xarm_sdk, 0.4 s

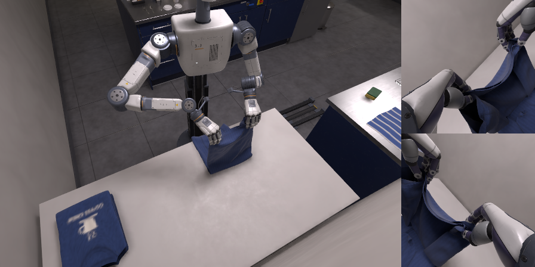R 505 -56 277, 27 18 -94, 78 53 33, 5, tips 16 37 124, 21 56 125, 4 56 125, -12 51 122, -27 53 109. L 465 135 278, 33 -6 -94, -93 16 -33, 0, tips 14 -39 125, 20 -53 126, 3 -51 126, -12 -47 121, -28 -49 110. Base. Camera 1082 -290 1183, -57 15 -81, 26 97 0
right.set_servo_cartesian([505.2, -55.7, 276.7, 160.8, 0.2, 124.3])
right.set_gripper_position(40)
right.move_thumb(15.8, 36.6, 124.1)
right.move_index(20.9, 56.3, 125.4)
right.move_middle(3.9, 56.0, 124.7)
right.move_ring(-12.3, 51.0, 122.1)
right.move_little(-27.3, 53.2, 109.4)
left.set_servo_cartesian([464.7, 135.3, 278.1, -160.5, -0.2, -99.9])
left.set_gripper_position(0)
left.move_thumb(14.3, -39.1, 125.4)
left.move_index(20.1, -52.8, 126.1)
left.move_middle(3.1, -51.4, 125.9)
left.move_ring(-12.2, -47.1, 121.2)
left.move_little(-28.1, -48.9, 109.5)
base.move(0.0, 0.0, 0.0)

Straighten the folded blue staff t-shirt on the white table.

right.set_servo_cartesian([543.5, -46.9, 288.6, 163.5, 0.1, 124.3])
right.set_gripper_position(0)
right.move_thumb(16.8, 50.9, 119.0)
right.move_index(20.7, 48.8, 122.6)
right.move_middle(4.1, 53.5, 123.8)
right.move_ring(-12.3, 50.8, 122.1)
right.move_little(-27.2, 53.1, 109.4)
left.set_servo_cartesian([502.6, 143.8, 289.0, -163.3, -0.1, -99.9])
left.move_thumb(16.8, -58.4, 118.3)
left.move_index(19.6, -40.5, 121.3)
left.move_middle(4.0, -45.4, 122.8)
left.move_ring(-12.1, -47.0, 121.2)
left.move_little(-27.9, -49.6, 109.4)
base.move(-0.1, -0.1, 0.0)
